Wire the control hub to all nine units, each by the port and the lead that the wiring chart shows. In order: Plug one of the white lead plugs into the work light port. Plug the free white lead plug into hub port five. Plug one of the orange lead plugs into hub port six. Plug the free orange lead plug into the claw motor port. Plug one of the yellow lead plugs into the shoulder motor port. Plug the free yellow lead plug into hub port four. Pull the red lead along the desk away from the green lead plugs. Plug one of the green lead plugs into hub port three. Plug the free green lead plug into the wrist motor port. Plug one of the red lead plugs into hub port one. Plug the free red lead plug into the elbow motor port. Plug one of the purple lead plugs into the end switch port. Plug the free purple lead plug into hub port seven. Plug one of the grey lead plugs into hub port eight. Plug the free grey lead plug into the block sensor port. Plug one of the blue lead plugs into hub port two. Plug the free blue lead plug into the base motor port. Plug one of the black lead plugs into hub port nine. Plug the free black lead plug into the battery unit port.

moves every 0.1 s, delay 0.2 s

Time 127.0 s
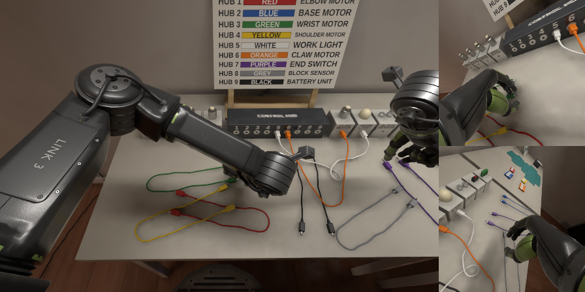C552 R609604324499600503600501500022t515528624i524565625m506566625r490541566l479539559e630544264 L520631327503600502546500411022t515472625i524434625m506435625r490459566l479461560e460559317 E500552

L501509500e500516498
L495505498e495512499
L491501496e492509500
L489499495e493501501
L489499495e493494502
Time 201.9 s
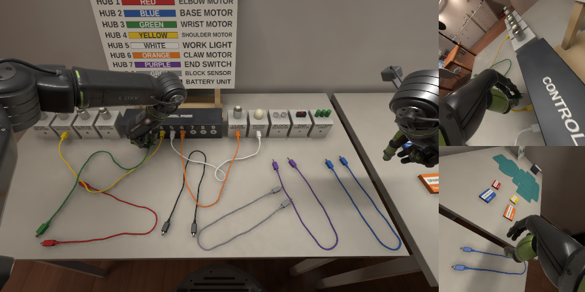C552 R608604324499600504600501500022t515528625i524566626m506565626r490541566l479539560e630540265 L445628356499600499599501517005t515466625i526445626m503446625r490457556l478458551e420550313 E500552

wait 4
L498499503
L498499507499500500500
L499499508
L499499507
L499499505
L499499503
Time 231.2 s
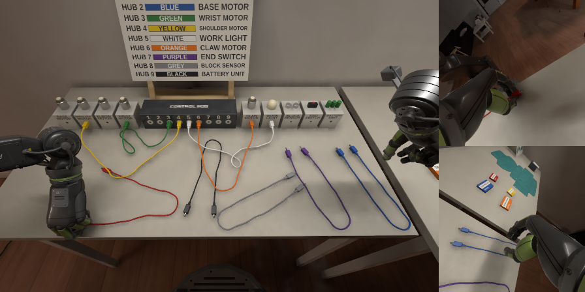C552 R608604324500600504600500500022t515528625i524566626m506565626r490541566l479539560e630540265 L411637296496600500495500600006t516461621i524438624m506441623r490460561l479460555e374554272 E500552

Lt502481492i498513496l500499498
hold
Lt502480492m500510496r500499499l500499498
L501500500
L503497502
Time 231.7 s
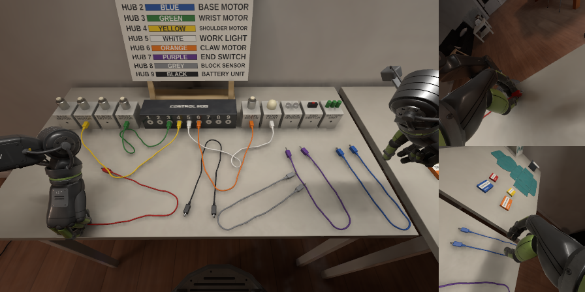C552 R608604324500600504600500500022t515528625i524566626m506565626r490541566l479539560e630540265 L411636296496600500495500600005t516461622i524439625m505442623r490460558l479459552e374554272 E500552

L507493505t502479491i497514495m500511495r499499499l500499499
L511488508500501500500
L514484510500502500500
L517481512500505500500t502478491m499511495r500498499
L519479513500509500500
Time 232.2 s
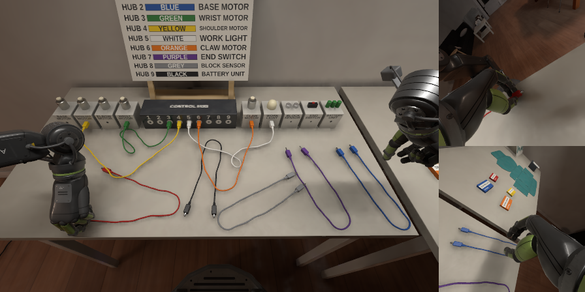C552 R608604324500600504600500500022t515528625i524566626m506565626r490541566l479539560e630540265 L416632299496600500497500600005t516461622i523439625m507442624r490459556l478458551e376553276 E500552

L521477515500512500500e516488525
L522476516500514500500
R500499499 L522476516500515500500
L521477515500516500500
L520477514500516500500
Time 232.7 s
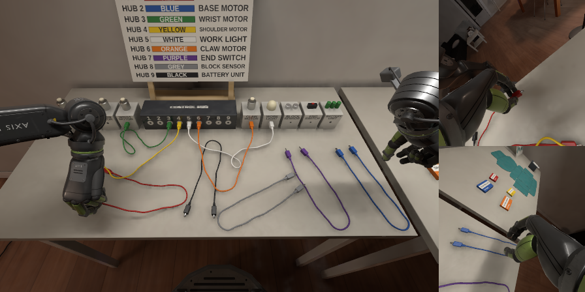C552 R608605324500600503600500500022t515528625i524566626m506565626r490541566l479539560e630540265 L426622307496600501517500599005t516461623i523439625m506442624r490457556l478458550e385548288 E500552

L519478514500516500500
L518478513500516500500e523480518
L517478512501516500500e525474516
L515477511501516500500e524472512
L513476510500516500500e521475509
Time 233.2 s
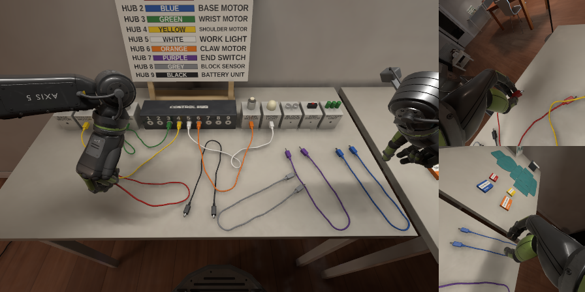C552 R608604324500600504600500500022t515528625i524566626m506565626r490541566l479539560e630540265 L438608316497600502549500587005t516461623i523439625m506442624r490457556l478458550e397538298 E500552

L511476508500516500500e520476506
L510475507500516500500e518473502
L509474506500516500500e518473500
L507474505500516500500e515474497
L505475504500516500500e513474494
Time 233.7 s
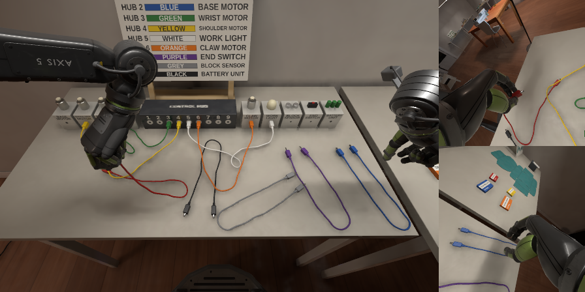C552 R608604324499600504600501500022t515528625i524566626m506565626r490541566l479539560e630540265 L445594321497600503573500568005t516461623i523439625m506442624r490457556l478458550e407523300 E500552

L504474503500516500500e511475492
L503474503500515500500e508479491
L502474502500515500500e506480489
L501473501500516500500e505478486
L500473500500516500500e505476484
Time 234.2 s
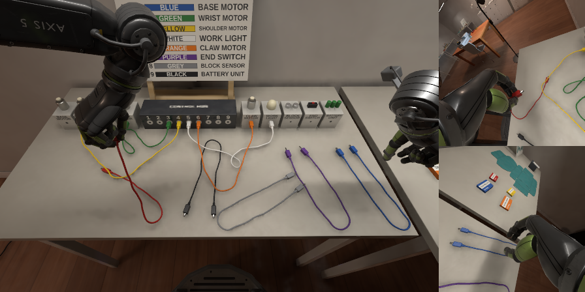C552 R608604324499600504600501500022t515528625i524566626m506565626r490541566l479539560e630540265 L447580324498600503590500543005t516461623i523439625m506442624r490457556l478458550e412510296 E500552

L500473499500516500500e504478483
L500474500500516500500e501483484
L500474500500516500500e500484483
L499473500501516500500e500483480
L500473499504516500500e496486479
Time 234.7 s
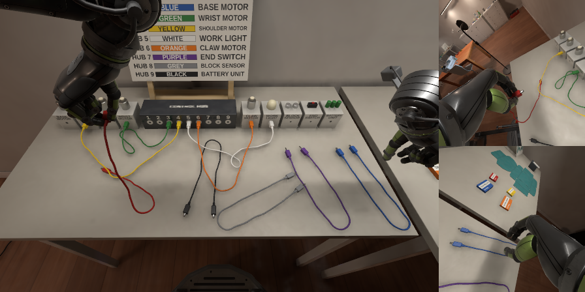C552 R608604324499600504600501500022t515528625i524566626m506565626r490541566l479539560e630540265 L448567324499600503599500516005t516461623i523439625m506442624r490457556l478458550e413499286 E500552

L500473498508516500500
L499473497513516499500
L499473497517516498500
L499473497518515496500
L499473497518515495500
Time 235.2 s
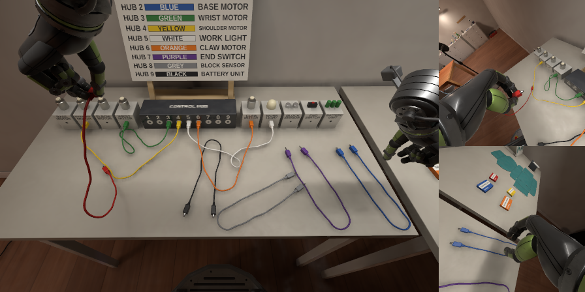C552 R608604324499600504600501500022t515528625i524566626m506565626r490541566l479539560e630540265 L449551324504597522598500482005t516461623i523439625m506442624r490457556l478458550e406495274 E500552

L498473497518516494500
L498473498518516493500
L498472498517516492500e467525482
L498472499516516491500e466534489
L497472499516516490500e468540494
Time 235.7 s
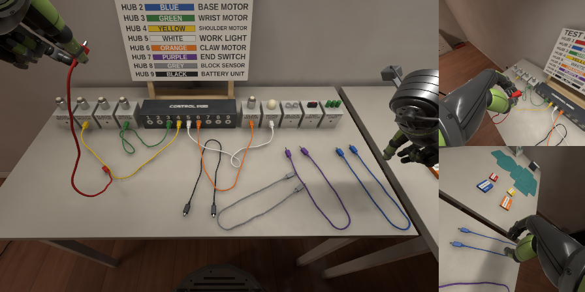C552 R608604324499600504600501500022t515528625i524566626m506565626r490541566l479539560e630540265 L449537325523585547590500456005t516461623i523439625m506442624r490457556l478458550e390503261 E500552

L498471500515516489500e471541495
L498469500514516488500e475539493
L498468500514516487500e480535488
L498467500513516486500e484530485
L498465501512516485500e487526487
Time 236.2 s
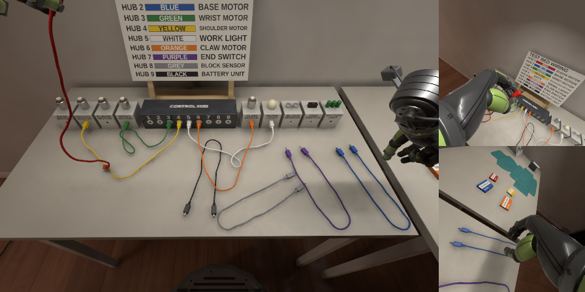C552 R608604324499600504600501500022t515528625i524566626m506565626r490541566l479539560e630540265 L450520325554562557572500431005t516461623i523439625m506442624r490457556l478458550e376523257 E500552

L499462501512516485500e491521490
L499461502510515485500e494515493
L499460501507511488500
L500459501505507492500
L502461500503504496500
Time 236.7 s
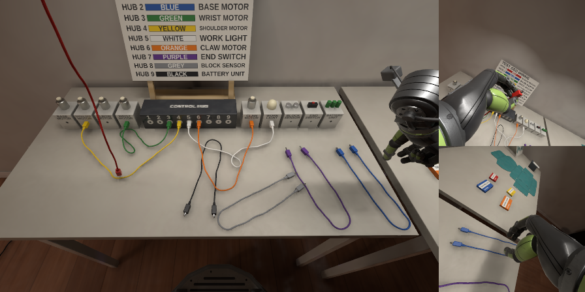C552 R608603324500600504600500500022t515528625i524566626m506565626r490541566l479539560e630540265 L450499326582532547549500413005t516461623i523439625m506442624r490457556l478458550e372532253 E500552

L502464500
L501468500
L501472499
L500476499e507484502
L500480499
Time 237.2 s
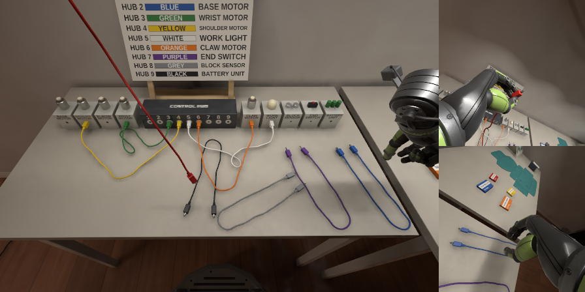C552 R608603324500600504600500500022t515528625i524566626m506565626r490541566l479539560e630540265 L451478326586526543545500411005t516461623i523439625m506442624r490457556l478458550e376522258 E500552

L500485499
L500489499
hold
hold
L499499499
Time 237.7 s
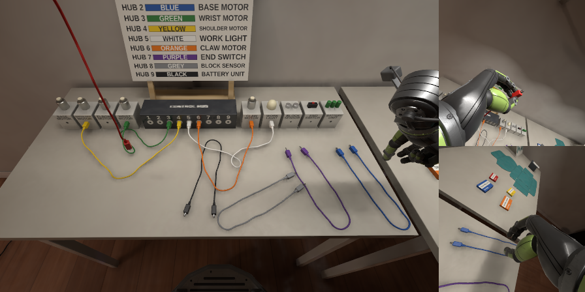C552 R608604324500600504600500500022t515528625i524566626m506565626r490541566l479539560e630540265 L451471326586526543545500411005t516461623i523439625m506442624r490457556l478458550e379518258 E500552

hold
hold
hold
hold
hold
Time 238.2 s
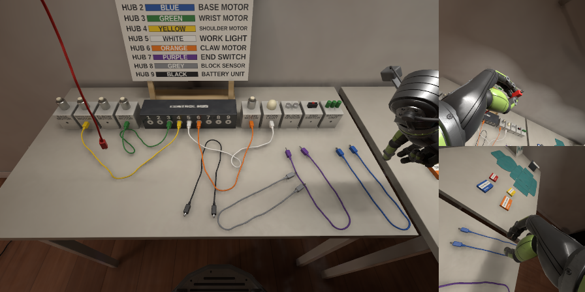C552 R608604324500600504600500500022t515528625i524566626m506565626r490541566l479539560e630540265 L451471326586526544545500411005t516461623i523439625m506442624r490457556l478458550e379518258 E500552

hold
hold
hold
hold
hold
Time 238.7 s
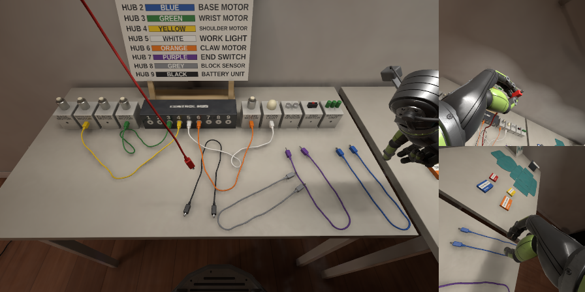C552 R608604324500600504600500500022t515528625i524566626m506565626r490541566l479539560e630540265 L451471326586526544545500411005t516461623i523439625m506442624r490457556l478458550e379518258 E500552

hold
hold
hold
hold
hold
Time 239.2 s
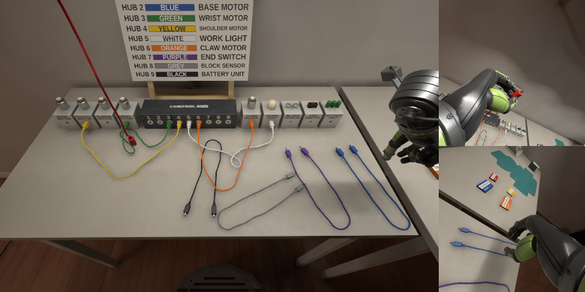C552 R608604324500600504600500500022t515528625i524566626m506565626r490541566l479539560e630540265 L451471326586526544545500411005t516461623i523439625m506442624r490457556l478458550e379518258 E500552

hold
hold
hold
hold
hold
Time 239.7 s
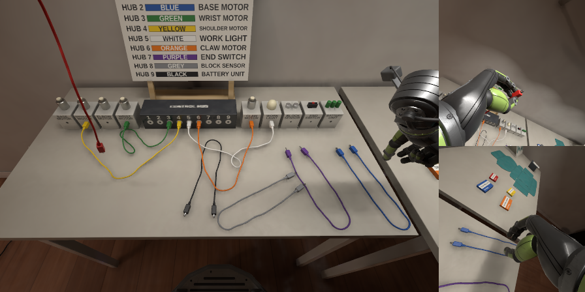C552 R608604324500600504600500500022t515528625i524566626m506565626r490541566l479539560e630540265 L451471326586526544545500411005t516461623i523439625m506442624r490457556l478458550e379518258 E500552

hold
hold
hold
hold
hold
